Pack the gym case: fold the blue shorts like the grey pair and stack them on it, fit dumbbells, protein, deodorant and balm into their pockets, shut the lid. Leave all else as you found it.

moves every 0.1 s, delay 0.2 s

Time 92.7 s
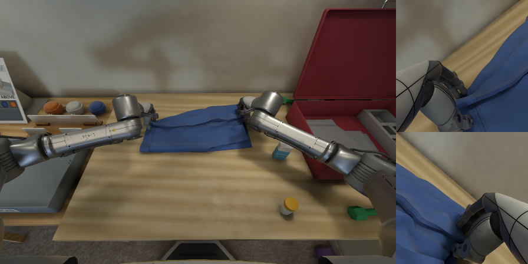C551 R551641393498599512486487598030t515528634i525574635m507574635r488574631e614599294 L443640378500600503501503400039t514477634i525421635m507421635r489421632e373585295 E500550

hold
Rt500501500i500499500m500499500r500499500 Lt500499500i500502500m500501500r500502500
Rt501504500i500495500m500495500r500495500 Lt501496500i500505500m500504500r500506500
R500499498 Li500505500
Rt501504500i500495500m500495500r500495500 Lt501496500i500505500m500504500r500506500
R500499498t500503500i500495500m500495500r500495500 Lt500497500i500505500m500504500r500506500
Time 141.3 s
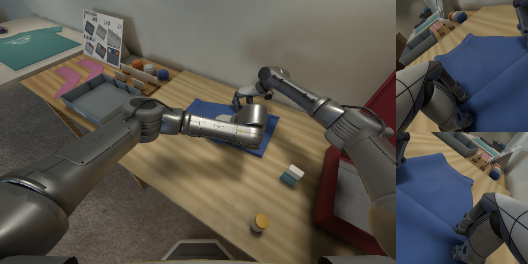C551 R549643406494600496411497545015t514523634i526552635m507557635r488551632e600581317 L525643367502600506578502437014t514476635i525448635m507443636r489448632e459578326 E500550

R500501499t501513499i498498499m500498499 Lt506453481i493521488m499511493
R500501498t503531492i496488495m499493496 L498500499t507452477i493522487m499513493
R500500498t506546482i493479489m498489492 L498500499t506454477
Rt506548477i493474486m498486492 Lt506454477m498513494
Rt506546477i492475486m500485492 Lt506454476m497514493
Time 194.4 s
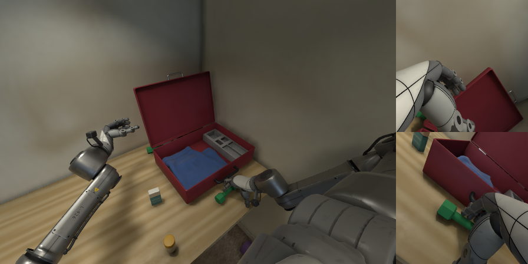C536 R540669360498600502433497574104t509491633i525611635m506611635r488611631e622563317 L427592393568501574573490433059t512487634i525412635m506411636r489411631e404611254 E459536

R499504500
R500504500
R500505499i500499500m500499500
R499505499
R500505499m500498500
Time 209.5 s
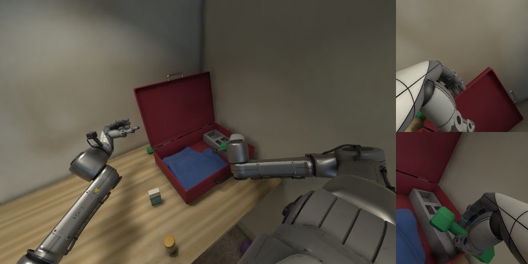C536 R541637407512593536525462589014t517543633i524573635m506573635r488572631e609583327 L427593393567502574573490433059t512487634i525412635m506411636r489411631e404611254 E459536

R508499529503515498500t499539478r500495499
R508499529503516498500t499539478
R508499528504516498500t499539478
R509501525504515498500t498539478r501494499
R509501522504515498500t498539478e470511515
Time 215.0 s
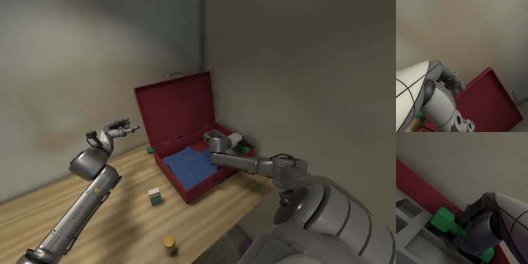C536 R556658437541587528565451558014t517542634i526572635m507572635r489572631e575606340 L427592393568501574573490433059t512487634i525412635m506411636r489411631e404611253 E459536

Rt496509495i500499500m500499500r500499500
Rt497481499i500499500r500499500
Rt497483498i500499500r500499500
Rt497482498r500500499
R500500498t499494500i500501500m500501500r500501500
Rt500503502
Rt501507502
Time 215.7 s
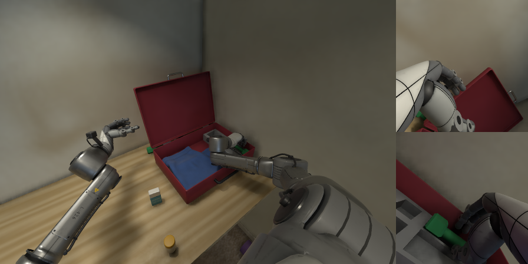C536 R556658437541587528565451557032t514524632i526571635m507572635r489572631e575606341 L427592393568501574573490433059t512487634i525412635m506411636r489411631e404611254 E459536

R500498499t501507502
Rt501508501
Rt502512500
Rt503515499
Rt503518497
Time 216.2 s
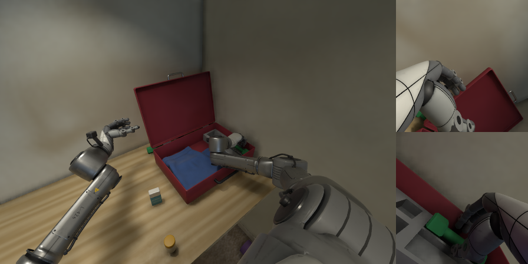C536 R556658437541587528565451558029t515527635i526572635m507573635r489573631e575607341 L427592393568501574573490433059t512487634i525412635m506411636r489411631e404611254 E459536

Rt504519495
Rt504520492
R502497500t503517492
R503493500t503515491
R502490499t499496500
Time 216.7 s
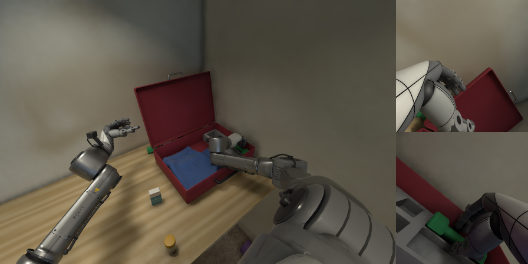C536 R556658437540587528566451558022t516535634i526572635m507573635r489573631e575607341 L427592393568501574573490433059t512487634i525412635m506411636r489411631e404611254 E459536

R499484497t498488505
R498478497t497487506
R497474497t498491504e504489505
R497471497500499500500
R494469496500497501500
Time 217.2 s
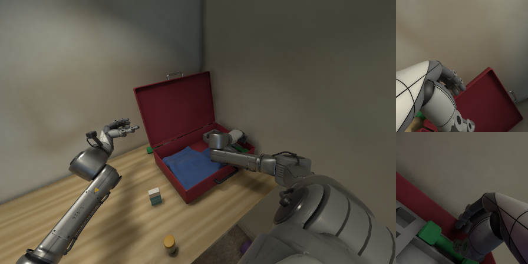C536 R556651436541587528565451557023t516534633i526572635m507573635r489573631e577604341 L427592393568501574573490433059t512487634i525412635m506411636r489411631e404611254 E459536

R491465494499493501500
R487462493499489501500
R483460492499488501500e515479502
R479460491500488502500
R476462490499488502500
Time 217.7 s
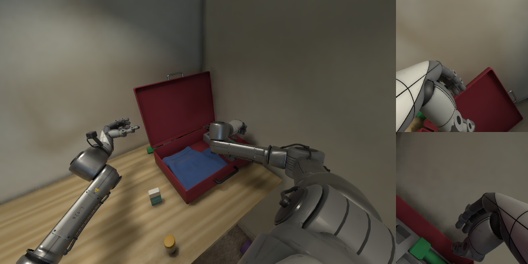C536 R551633434535588532558452566026t515531634i526572635m507573635r489573631e584597342 L427592393568501574573490433059t512487634i525412635m506411636r489411631e404611254 E459536

R473464490499487502500
R471464490499487502500e503484506
R470464489500487502500
R469464487499487502500
R469464486499487502500
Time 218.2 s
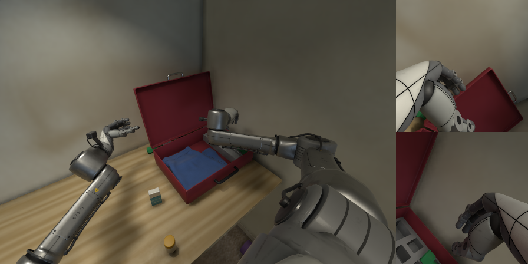C536 R536614430524589538543455578026t515531634i526572635m507573635r489573631e589587344 L427592393568501574573490433059t512487634i525412635m506411636r489411631e404611254 E459536

R471464486499487502500e498485507
R474465487499487502500
R476466487500485502500
R478467487500483501500
R478467486500483500500e506480502
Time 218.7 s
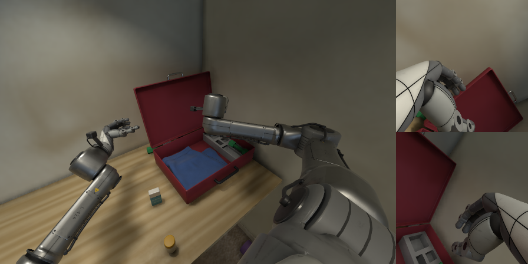C536 R521597424513590541526457586026t515531634i526572635m507573635r489573631e589579347 L427592393568501574573490433059t512487634i525412635m506411636r489411631e404611254 E459536

R478467486500483500500
R477468486500482501500
R476469485500482501500
R477469484500483500500
R477468484500483500500
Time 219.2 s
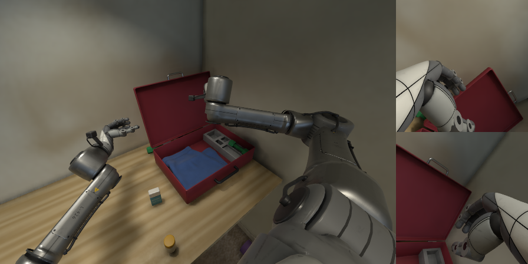C536 R507579417498590543495457590026t515531634i526572635m507573635r489573631e592569347 L427592393568501574573490433059t512487634i525412635m506411636r489411631e404611254 E459536

R477469485500483501500e500483502
R479471486500483501500
R482474487500485501500
R484477488500487501500
R485480490500489501500
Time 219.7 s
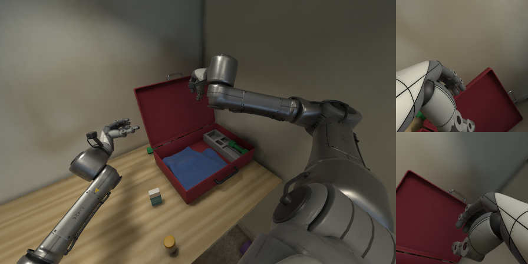C536 R495564409485590541468457584026t515531634i526572635m507573635r489573631e593560348 L427592393568501574573490433059t512487634i525412635m506411636r489411631e404611254 E459536

R487483492500491501500
R490487493500493500500
R493490494500494500500
R495493495500496501500
R498495496500498501500
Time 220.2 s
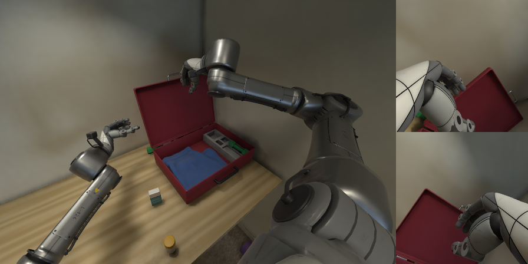C536 R488556405478590537454457577026t515531634i526572635m507573635r489573631e591556349 L427592393568501574573490433059t512487634i525412635m506411636r489411631e404611254 E459536

R499498497500499500500
hold
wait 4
R501499498
hold
hold
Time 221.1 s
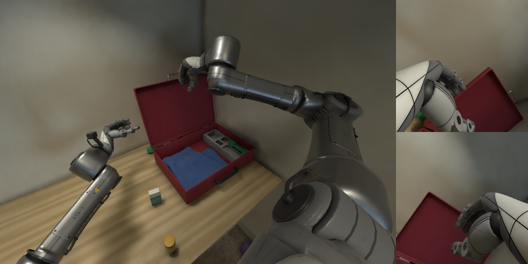C536 R486555405477590537452457576026t515531634i526572635m507573635r489573631e591555349 L427592393568501574573490433059t512487634i525412635m506411636r489411631e404611254 E459536

hold
B504500500
B514500500
B526500500
R496502502 B535500500
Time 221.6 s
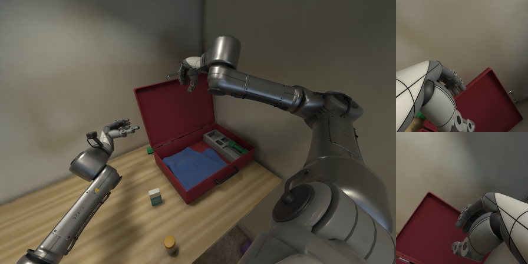C536 R486554405477590537452456576026t515531634i526572635m507573635r489573631e591555350 L427592393568501574573490433059t512487634i525412635m506411636r489411631e404611254 E459536

B541500500
B545500499
B543500499
B537500500
B528500500
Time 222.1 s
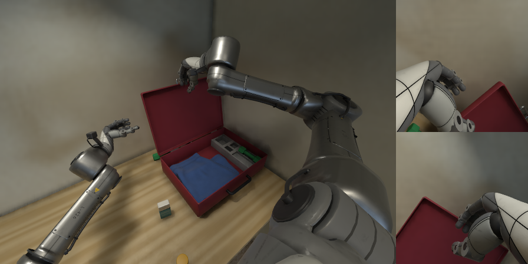C536 R486555405477590536452457576026t515531634i526572635m507573635r489573631e593555347 L427593393568501574573489433059t512487634i525412635m506411636r489411631e406611252 E459536

B516500500
hold
hold
hold
hold
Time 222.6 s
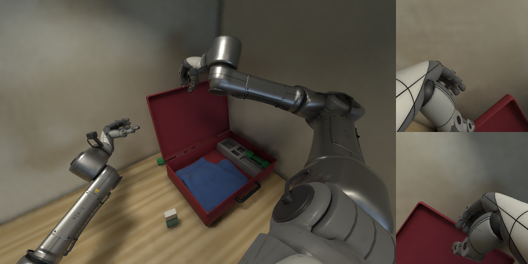C536 R487555404477590536452457576026t515531634i526572635m507573635r489573631e593555348 L428592392568501574573490433059t512487634i525412635m506411636r489411631e405611253 E459536

hold
hold
hold
hold
hold
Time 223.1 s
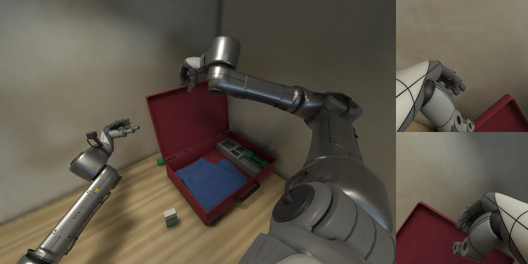C536 R487555404477590536452457576026t515531634i526572635m507573635r489573631e592555349 L427593393568501574573489433059t512487634i525412635m506411636r489411631e405611253 E459536

hold
L501499501
L503499503
L506500507
L509500511499500499500
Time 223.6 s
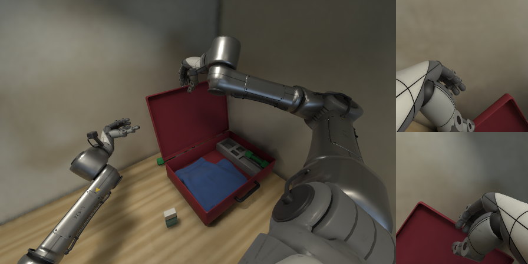C536 R487555405477590537452457576026t515531634i526572635m507573635r489573631e591555349 L427592393568501574573490433059t512487634i525412635m506411636r489411631e405611254 E459536

L512500513
L513499515499500499500
L515499515e516489518
L516498514499499499500
L516499513e516488517
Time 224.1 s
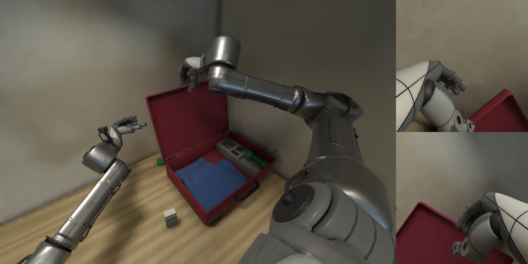C536 R487555404477590537452457576026t515531634i526572635m507573635r489573631e591555349 L433593401568501573573487433059t512487634i525412635m506411636r489411631e411609260 E459536

L518498513499500500500
L518499513
L518499512e523489516
L516499510e520488514
L514498508
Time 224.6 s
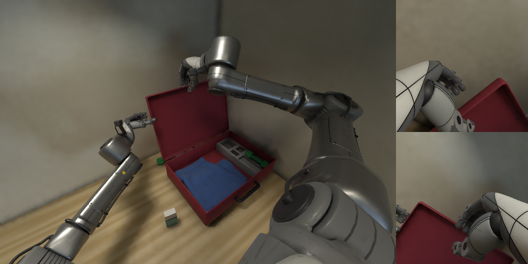C536 R487555404477590537452457576026t515531634i526572635m507573635r489573631e591555349 L443593409568502573573486433059t512487634i525412635m506411636r489411631e419603268 E459536

L510498505e515491510
L507498503
hold
hold
hold
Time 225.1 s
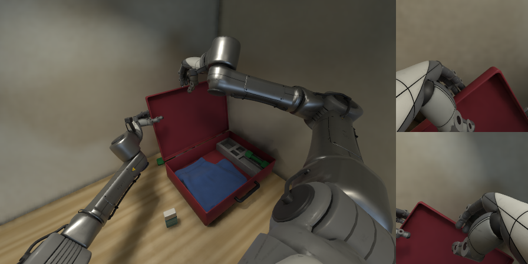C536 R486555404477590537452457576026t515531634i526572635m507573635r489573631e591555349 L448593414568502573573486433059t512487634i525412635m506411636r489411631e427599273 E459536

hold
hold
L499497497
hold
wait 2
Lt501494500i500503500m500504500r500504500
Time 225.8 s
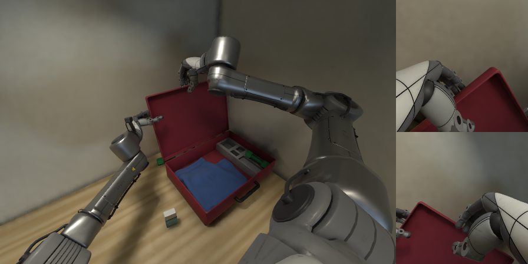C536 R486555404477590537452457576026t515531634i526572635m507573635r489573631e591555349 L448593414568502574573486433059t512487634i525412635m506411636r489411631e426599273 E459536

Lt502490500i500507500m500507500r500507500
Lt502488500i500510500m500510500r500510500
Lt501494500i500511500m500511500r500511500
Lt501496500i500505500m500505500r500505500
Lt501497500i500505500m500505500r500505500
Lt501490498i500505499m500503499
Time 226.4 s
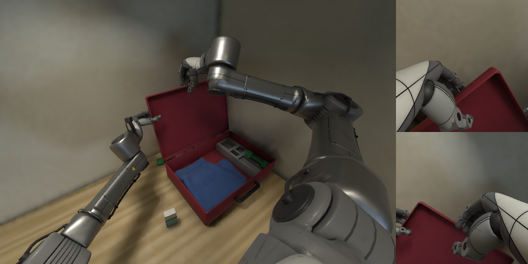C536 R486555404477590537452457576026t515531634i526572635m507573635r489573631e591555349 L448593414568502574573486433038t514476634i525421636m506421636r489420631e426599273 E459536

Lt500499500i500502500m500502500r500501500
Lt500496499i500503499m500502499r500501500
Lt499503500i500499500m500501500
Lt500502500
hold
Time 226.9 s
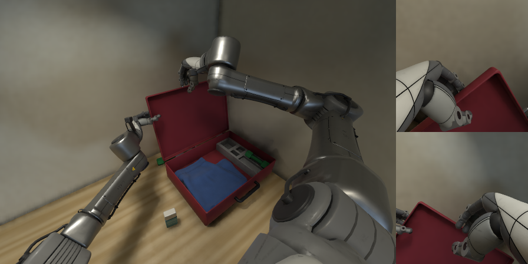C536 R486555404477590537452457576026t515531634i526572635m507573635r489573631e591555349 L448593414568502574573486433027t515470634i525428635m506426635r489425631e426599273 E459536

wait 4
L500498497t500498500i500502500m500502500r500502500
L501498496501500500500t500493499i500503500e502499502
L502498495502500501500t500500501i500500501m500501500r500501500
L504497494503501502500t500498500i500501500m500501500r500501500
L506496493503502502500t501488497i499507498m500504499r500504500
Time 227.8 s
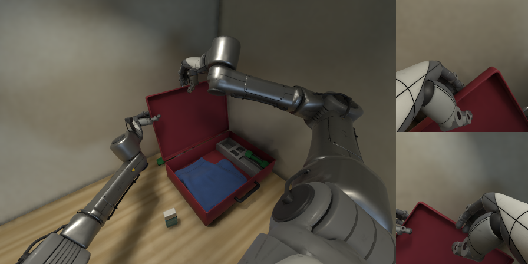C536 R486555404477590537452457576026t515531634i526572635m507573635r489573631e591555349 L448593413568502574573487433024t515469634i525428635m506428635r489427631e426599273 E459536

L508496491504502502500t500501500i500502500m500500501r500501500
L508496489505502503500m500499500
L509495487506503504500t499508502
L510495485506504504500r500499500
L511495484507504505500
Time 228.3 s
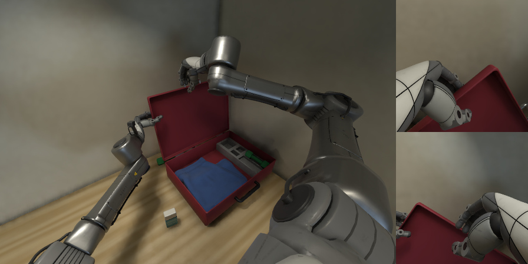C536 R486555404477590537452457576026t515531634i526572635m507573635r489573631e591555349 L452592410570500572571495430025t515469634i525428636m506429635r489429631e428603271 E459536

L511496482508504506500
L513497481508504506500i500502499
L514497480508505506500
L515498479509505507500
L515499479509505507500
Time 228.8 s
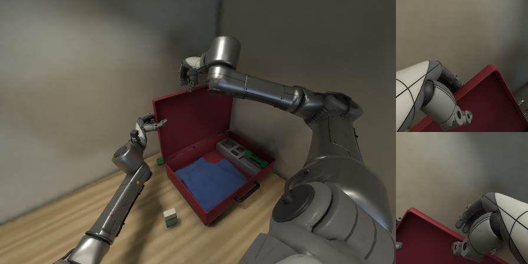C536 R486555404477590537452457576026t515531634i526572635m507573635r489573631e591555349 L459591401575499566566512426026t515471634i525428636m506428635r489428631e431612265 E459536

L516501479509506507500e507512490
L515502479509506508500
L514504478508505508500i500499500
L514505479508505508500
L515505479508505508500e500509491
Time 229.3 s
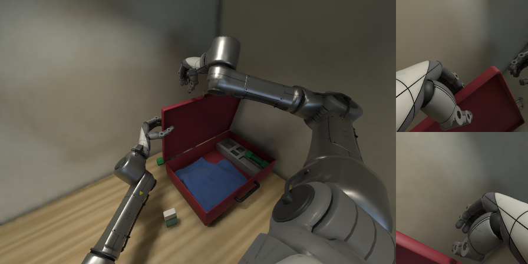C536 R486555404477590537452457576026t515531634i526572635m507573635r489573631e591555349 L467592391581501559556533424026t515471634i525429635m506428635r489428631e434619259 E459536

L515506480508505508500
L514508480508505508500t500498499e496506492
L513510481508505509500
L512511481507505509500
L512512481507505509500e492504494
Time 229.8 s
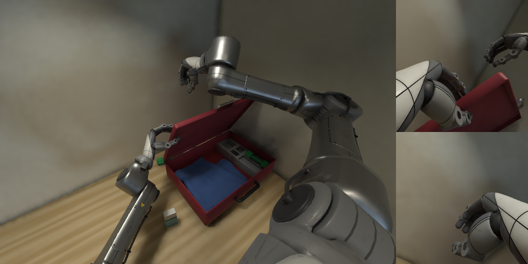C536 R486555404477590537452457576026t515531634i526572635m507573635r489573631e591555349 L475596380585506553543551426027t515471634i525428635m506428635r489428631e433625253 E459536

L512512482507504509500t500498500
L512512483507504509500e491502495
L513513482507505509500
L513515482507504510500e489500496
L513515483507504510500
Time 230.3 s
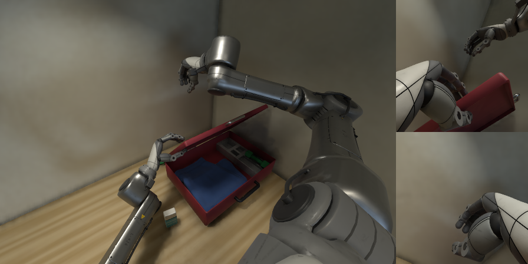C536 R486555405477590537452457576026t515531634i526572635m507573635r489573631e591555350 L483603371587514548528567431027t515471634i525428635m506428635r489428631e430628248 E459536

L511516485506504510500e489498498
L510516486506504510500t501497500
L509517486506503510500e488497499
L508518486506503510500
L508519487506503511500t501496500e489496501
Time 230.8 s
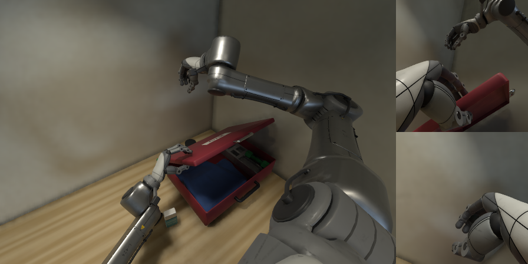C536 R486555404477590537452457576026t515531634i526572635m507573635r489573631e591555349 L489613363586524545510579439027t515471634i525428635m506428635r489428631e426630245 E459536

L509519489506503511500
L508518490506503510500
L507518491505503510500
L507518492505502510500
L506516493505502509500
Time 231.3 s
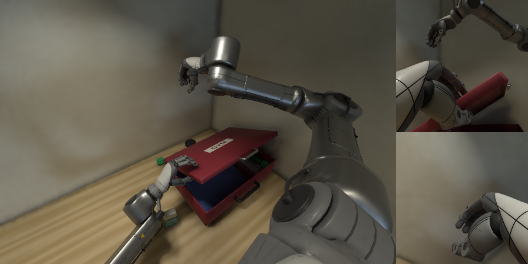C536 R486555405477590537452457576026t515531634i526572635m507573635r489573631e591555350 L494624358583534545493585449026t515470635i525428635m506428635r489428631e422630243 E459536

L504514494504501507500t501497499
L503513494503501507500
L503511495503501506500
L501509496502501505500
L501507497502501504500
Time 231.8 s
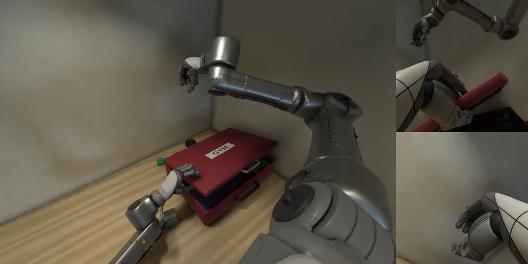C536 R486555405477590537452457576026t515531634i526572635m507573635r489573631e591555350 L496633355578542546479587456026t515470634i525428635m506428635r489428631e422630242 E459536

L500505497502501503500
L500503497501500502500
L500501498
L500500499500500501500
hold
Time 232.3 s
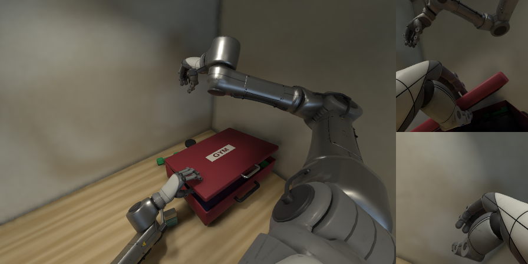C536 R486555405477590537452457576026t515531634i526572635m507573635r489573631e591555349 L497637354576545547474587459026t515470634i525428635m506428635r489428631e423631242 E459536

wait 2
R499500499t499496500i499502500m499502500r500503500
R497503500t499492500i499506500m499506500r500507500
R494506502499500499500t499491500i499508501m500508500r500508500
R492509504498500499500m500506500
R489513507497501498500i500503500
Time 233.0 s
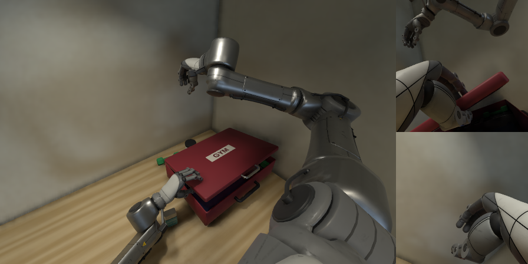C536 R486556405477590536452457576034t514526634i525576635m506576635r489577631e590556350 L497638354576545547474587459026t515471634i525428635m506428635r489428631e423631242 E459536

R486517509497501498500
R482521511496501498500
R481525513495501497500
R481529514495501497500
R480532514495501497500
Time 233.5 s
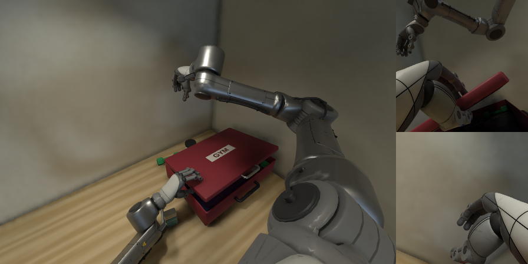C536 R478566411481593530451464580043t514521634i525580635m506581635r489581631e582561355 L497638354576545547474587459026t515471634i525428635m506428635r489428631e423631242 E459536

R481534513495501496500
R481534512495501496500
R482534511495501497500
R483534510494501497500
R484536507494501497500
